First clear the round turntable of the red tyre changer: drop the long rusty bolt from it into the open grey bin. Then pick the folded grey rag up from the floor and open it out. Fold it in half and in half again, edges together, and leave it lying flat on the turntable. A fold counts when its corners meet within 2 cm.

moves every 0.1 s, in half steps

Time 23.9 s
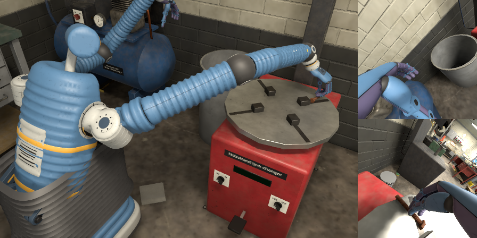C539 R671715571508599511581500441000t515537644i522547640m506547640r490546636e554642499 L486665677500600500447500415116t515527639i523389642m506389642r489388637e389701655

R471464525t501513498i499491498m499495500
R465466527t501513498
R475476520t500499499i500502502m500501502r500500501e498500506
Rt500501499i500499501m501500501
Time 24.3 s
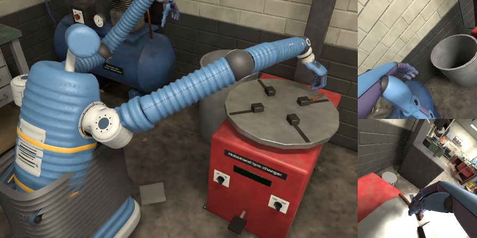C539 R666710575509599511581499441000t515536644i523547642m505546641r490546637e552638499 L486665676500600500447500415116t515527639i523389642m506389642r489388637e389701655

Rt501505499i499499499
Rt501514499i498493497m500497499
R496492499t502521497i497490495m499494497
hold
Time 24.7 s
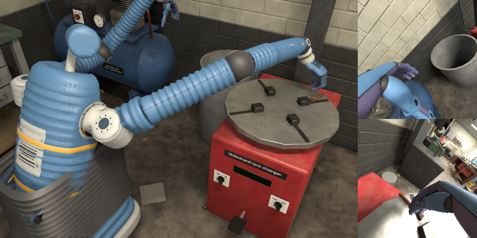C539 R666710575508599511581499441000t514539643i523547642m506546642r490546637e553639498 L486665676500600500447500415116t515527639i523389642m506389642r489388637e389701655

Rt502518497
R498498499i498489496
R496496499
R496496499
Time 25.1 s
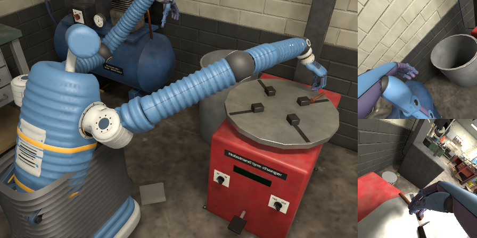C539 R666711575508599511581500441000t514540643i524545642m505546642r490546637e553639498 L487665677500600500447500415116t515527639i523389642m506389642r489388637e389701655

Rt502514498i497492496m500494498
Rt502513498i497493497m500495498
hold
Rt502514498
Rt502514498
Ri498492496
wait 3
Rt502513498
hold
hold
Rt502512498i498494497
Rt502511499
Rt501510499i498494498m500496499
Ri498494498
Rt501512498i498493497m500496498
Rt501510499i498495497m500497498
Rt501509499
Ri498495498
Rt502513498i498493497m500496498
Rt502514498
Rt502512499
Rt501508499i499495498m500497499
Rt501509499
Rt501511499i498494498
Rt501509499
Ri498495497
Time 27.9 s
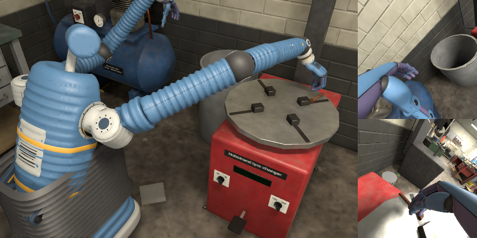C539 R666711575508599511581500441000t514539643i523545642m505546642r490546637e553639498 L487665677500600500447500415116t515527639i523389642m506389642r489388637e389701655

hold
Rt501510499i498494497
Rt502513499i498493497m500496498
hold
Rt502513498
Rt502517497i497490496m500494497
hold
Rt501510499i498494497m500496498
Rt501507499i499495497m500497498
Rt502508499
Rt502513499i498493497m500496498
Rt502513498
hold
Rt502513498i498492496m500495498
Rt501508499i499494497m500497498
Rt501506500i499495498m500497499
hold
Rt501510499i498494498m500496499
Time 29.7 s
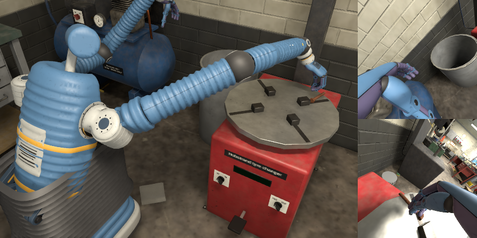C539 R666711575508599511581500441000t514539643i523545643m506546643r490546637e553639498 L487665677500600500447500415116t515527639i523389642m506389642r489388637e389701655

Rt502515498i497492496m500495498
hold
Rt501512499i498493497m500496498
Rt502512498
Rt502513498i498492496m500495497
Rt502514498
Rt501508499i498495497m500497498
Rt501510499i498494497m500496498
Rt501511499i498493497
Rt502513499m500495498
Rt501510499i499497498m500496498
Rt500490503i501509502m500508502r500494495
Rt499464503i504538504m501530504r501482476
Rt497446499i502556501m501553502r502481453
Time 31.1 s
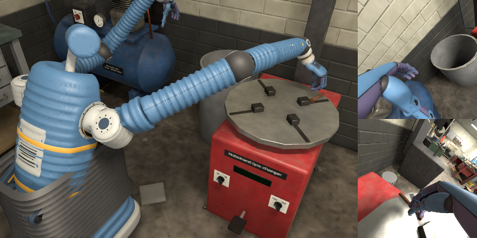C539 R666711575508599511581500441012t514530646i525558645m506556645r490538629e553639498 L487665677500600500447500415116t515527639i523389642m506389642r489388637e389701655

Rt501448494m500552498r502490449
Rt502470494i497524497m499533496r501502464
Rt502483495i498513497m499516496r500503483
Rt501491497
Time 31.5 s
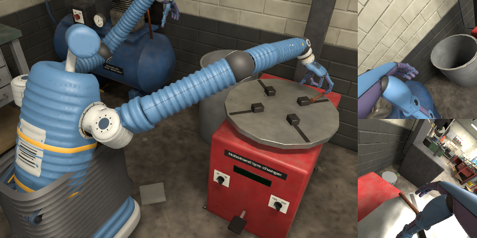C539 R666711575508599511581500441113t515479641i524606644m506608643r492529576e553639498 L487665677500600500447500415116t515527639i523389642m506389642r489388637e389701655

Rr500502495
Rt500497499
Rt500501500m500499500r500502497
R499494497499502502500t500505502i500496500m500496500
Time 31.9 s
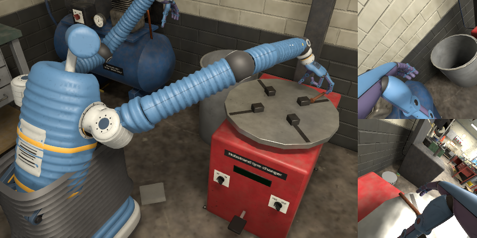C539 R666711575508599511581500441116t515473639i524611642m506611642r492531571e553639498 L487665677500600500447500415116t515527639i523389642m506389642r489388637e389701655

R501494496500504504500t500508502i500493500m500492500
R505496493500506506500t500510502i500490500m500490500
R509498489499508508500t499510501i500489500m500489500
R510498487499508508500t499508502i500489500m500489500
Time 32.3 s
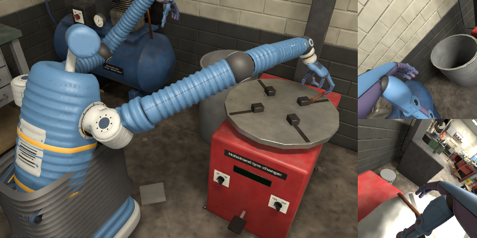C539 R667711574504599510578503438100t515485642i524600642m506600642r492531570e553642501 L487665677500600500447500415116t515527639i523389642m506389642r489388637e389701655

R510498487499510508500t500510500i500489500m500489500
R510496487499510508500t500508500i500490500m500489500
R507498488498510510500i500489500m500489500
R507498488498510510500t500505500i500489500m500489500
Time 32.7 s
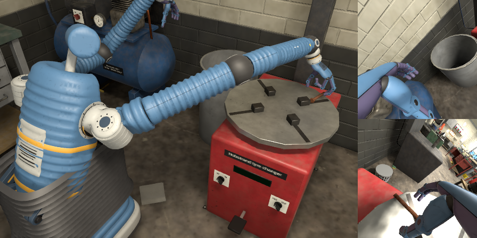C539 R670712571498600509573507432078t515493644i524587642m506586642r492531570e554647506 L487665677500600500447500415116t515527639i523389642m506389642r489388637e389701655

R506498490499510508500t500507499i500489500m500489500
R507500488499508508500t500509499i500489500m500489500
R504500489499506508500t500507501i500489500m500489500
R502504494t500507501i500495500m500495500
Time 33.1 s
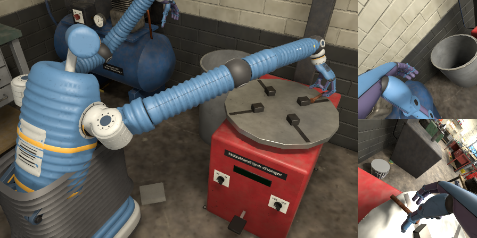C539 R671713569492599509569512428056t515501643i524572642m506572642r492531570e554655513 L487665677500600500447500415116t515527639i523389642m506389642r489388637e389701655

R499506497499502502500t500509501i500496500m500496500
R498506499t500511501i500498500
R496506499t500501501i500497500m500498500
R496506499t500505501i499496499m500496499r500501498
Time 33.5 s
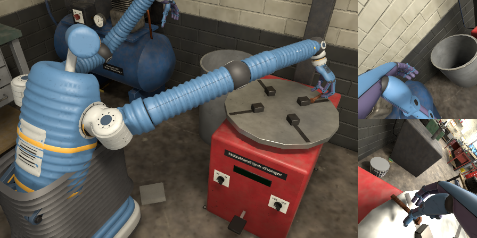C539 R672715569491599508568512428042t515512644i524568642m506568642r492531570e555658514 L487665677500600500447500415116t515527639i523389642m506389642r489388637e389701655

R497502497t500502500i499500500m500500501r499500500
R497504497t500503499i500501500m500501500r500500501
R497508497t500498499
R496510499t500503500i500498499m500498499r500500499
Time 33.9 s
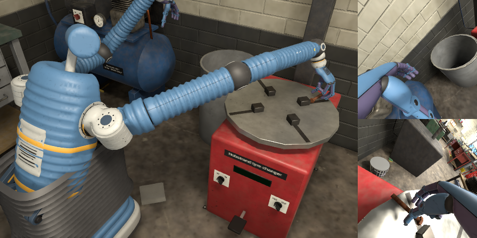C539 R672717569491599508568512428039t515514644i524568642m506568642r491531571e555658514 L486665677500600500447500415116t515527639i523389642m506389642r489388637e389701655

R496510500t500501500i501500500m500500501r500500499
R496506500i500501500r500499500
R496504499m500501501r500500501
R496504499
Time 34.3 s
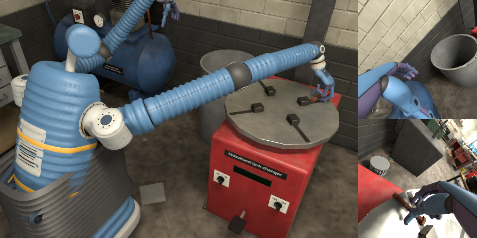C539 R672720569491599508568512427038t515515644i524568642m506568643r491531570e555659513 L487665677500600500447500415116t515527639i523389642m506389642r489388637e389701655

R496504499m500500499
R496500499
hold
hold
R496498499t500502500i500499500m500498500
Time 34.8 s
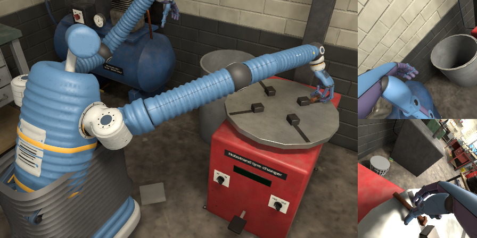C539 R672721569491599508568512427038t515515644i524568642m506568642r491531571e555659513 L487665677500600500447500415116t515527639i523389642m506389642r489388637e389701655

Rt500505500i500496500m500496500
R494500500m500496500
Rt500505500m500496500
R494500500t500505500i500497501m500496500
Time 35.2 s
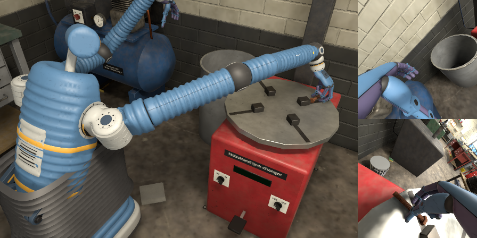C539 R672721569491599508568512427028t515521644i523564641m506563642r491531571e556659513 L487665676500600500447500415116t515527639i523389642m506389642r489388637e389701655

Rt500505500i500497501m500496500
R494502500t500505500i500497501m500496500
R496502500t500505500i500496501m500496501
Rt500505500i500496501m500496501
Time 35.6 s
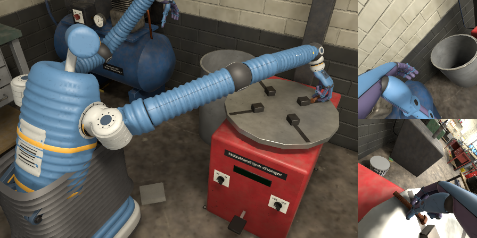C539 R672721569492599508568512427017t515527644i523559642m506558642r491531571e556658512 L486665676500600500447500415116t515527639i523389642m506389642r489388637e389702655

R495502502t500504499i500496500m500495500
R495502502t500504499i500502500m500501499
R495502502500500500500t500501500i501500500m500499499
Rt500505500i500498499m500497498r500500498
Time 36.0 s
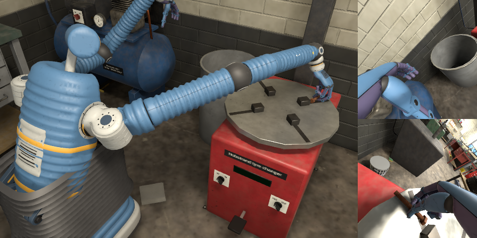C539 R671722569492599508568511427013t515529644i523558641m506557642r491531571e556659513 L486665677500600500447500415116t515527639i523389642m506389642r489388637e389702655

Rt500508500i500495499m500493498r500500496
Rt500510500m500494498
Rr500500496
Rr500501496
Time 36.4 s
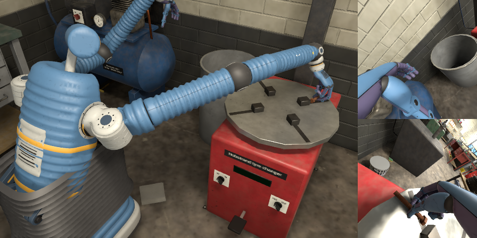C539 R671722569492599508568511427011t515530644i524557641m506555642r491532566e556659513 L486665677500600500447500415116t515527639i523389642m506389642r489388637e389701655

hold
Rr500501497
Rr500501497
hold
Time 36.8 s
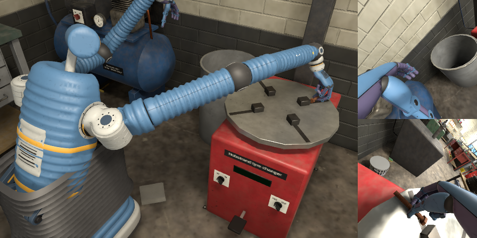C539 R671722569492599508568511427011t515530644i524557641m506555642r491533562e556659513 L486665677500600500447500415116t515527639i523389642m506389642r489388637e389701655

Rr500501497
hold
Rr500501498
Rt501509499r500502498
hold
R496498500
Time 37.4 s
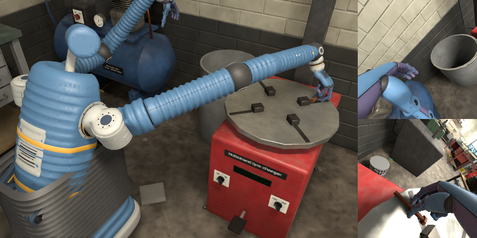C539 R671722569492599508568511427011t515530644i524557641m506555642r491535558e556659513 L486665677500600500447500415116t515527639i523389642m506389642r489388637e389701655

R497496501
hold
R497492501
R496490499
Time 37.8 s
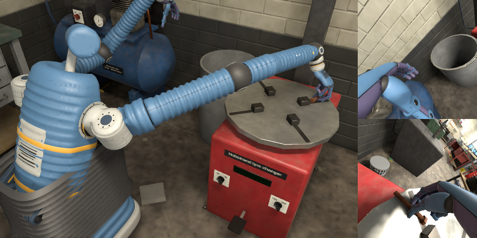C539 R672722569492599508568512427011t515530644i524557641m506555642r491536558e555659513 L487665677500600500447500415116t515527639i523389642m506389642r489388637e389701655

R496488499
R494484498
R494482500
R493482501
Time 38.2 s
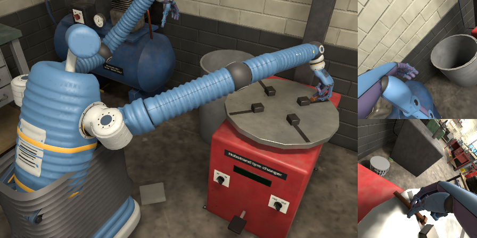C539 R671720569492599508568512427011t516530644i524557642m506555642r491536558e555658513 L487665676500600500447500415116t515527639i523389642m506389642r489388637e389701655

R495484502
R496484500
R494488500
hold
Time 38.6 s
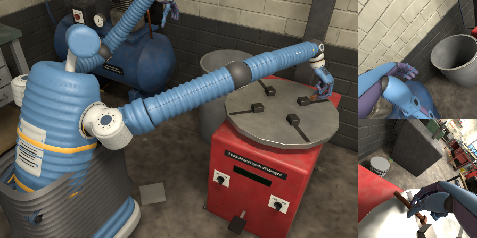C539 R671718570492599508568512427011t516530644i524557642m506555642r491536558e555657513 L487665677500600500447500415116t515527639i523389642m506389642r489388637e389701655

R496494499
hold
hold
hold
hold
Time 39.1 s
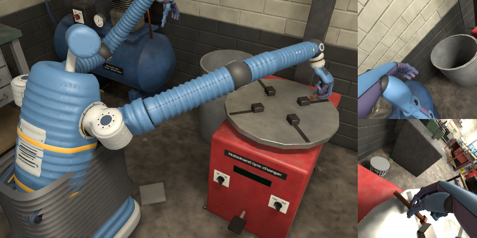C539 R671718570491599508568512427011t516530644i524557642m506555642r491536558e555657513 L487665676500600500447500415116t515527639i523389642m506389642r489388637e389701655

hold
R496492499t501509500i499495499
hold
hold
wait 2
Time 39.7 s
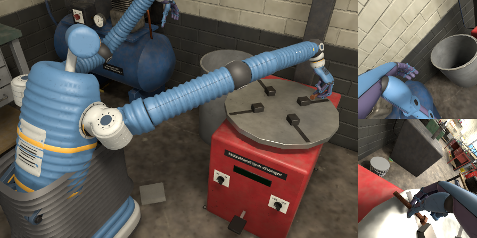C539 R671717570491599508568512427011t516530644i524557642m506555642r491536558e555657513 L487665677500600500447500415116t515527639i523389642m506389642r489388637e389701655

R493478501499498497500
R489460506496494494500
R481448514492492493500
R473448524491490490500
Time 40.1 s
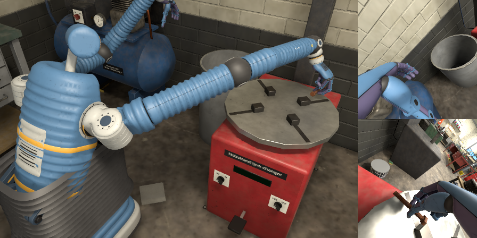C539 R669712571494600505571507430011t516530644i524557642m506555642r491536558e554652512 L486665676500600500447500415116t515527639i523389642m506389642r489388637e389701655

R467460534491486490500
R462468536493482491500e494468483
R458474539495478491500e499476476
R458474539497478492500e499482476
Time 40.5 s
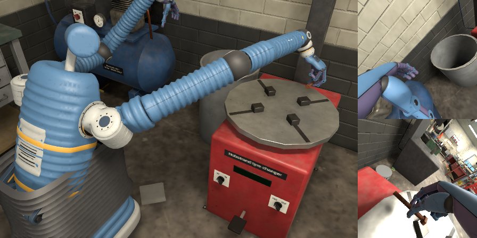C539 R663705578501600500579499439011t516530644i524557642m506555642r491536558e552642507 L487665676500600500447500415116t515527639i523389642m506389642r489388637e389701655

R452486543495478491500e500490483
R450486544495478491500e503492477
R448482544497478490500e500488483
R451486543497480492500e496486494
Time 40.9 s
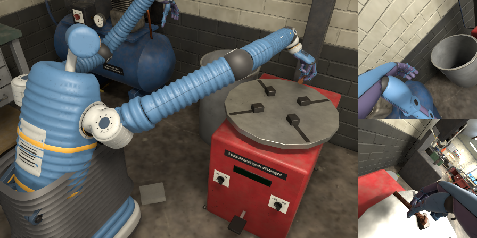C539 R653703587508600497587491452011t516530644i524557642m506555642r491536558e552638501 L486665676500600500447500415116t515527639i523389642m506389642r489388637e389701655

R450494544495480491500e496492499
R449488546495478491500e502500494
R449490546497478492500e501504498
R453492548497478492500e497496507
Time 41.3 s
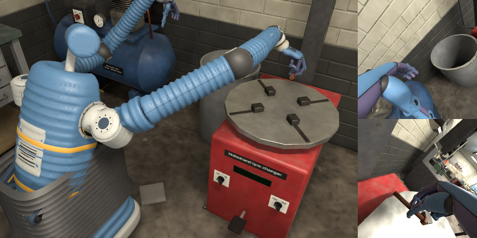C539 R644702596515599495593484466011t516530644i524557642m506555642r491536558e551637499 L487665676500600500447500415116t515527639i523389642m506389642r489388637e389701655

R452492550497478492500i499494498e496498509
R452490550497478492500e505510504
R455498549499478493500e507516505
R458502550501478492500e501508507
